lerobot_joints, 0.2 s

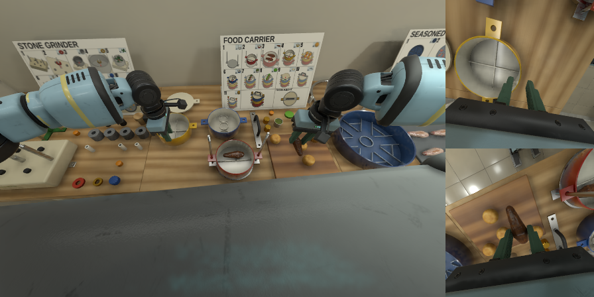R joints 124 63 -119 121 88 -70 -112, 406 -297 115, 1 6 -100, 20 98 6, 31. L joints 102 35 -95 97 82 -81 -30, 500 167 82, 0 0 -100, -100 4 0, 27. Torso joints 454. Base. Head -6 60. Camera 151 -7 552, 49 -5 -87, -10 -99 0
{"right_j1.pos": 124.0, "right_j2.pos": 63.2, "right_j3.pos": -118.7, "right_j4.pos": 121.0, "right_j5.pos": 87.8, "right_j6.pos": -69.6, "right_j7.pos": -111.8, "right_grip.pos": 28, "left_j1.pos": 102.1, "left_j2.pos": 35.4, "left_j3.pos": -95.4, "left_j4.pos": 96.6, "left_j5.pos": 81.9, "left_j6.pos": -80.6, "left_j7.pos": -30.2, "left_grip.pos": 25, "t1.pos": 454.0, "forward.pos": 0.0, "left.pos": 0.0, "turn_left.pos": 0.0, "pan.pos": -5.8, "tilt.pos": 60.2}

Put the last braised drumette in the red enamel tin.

{"right_j1.pos": 125.7, "right_j2.pos": 63.3, "right_j3.pos": -116.9, "right_j4.pos": 122.5, "right_j5.pos": 89.7, "right_j6.pos": -72.1, "right_j7.pos": -102.3, "right_grip.pos": 24, "left_j1.pos": 102.1, "left_j2.pos": 35.4, "left_j3.pos": -95.4, "left_j4.pos": 96.5, "left_j5.pos": 81.9, "left_j6.pos": -80.5, "left_j7.pos": -30.3, "left_grip.pos": 25, "t1.pos": 454.4, "forward.pos": 0.1, "left.pos": 0.2, "turn_left.pos": 0.0, "pan.pos": -5.7, "tilt.pos": 60.2}
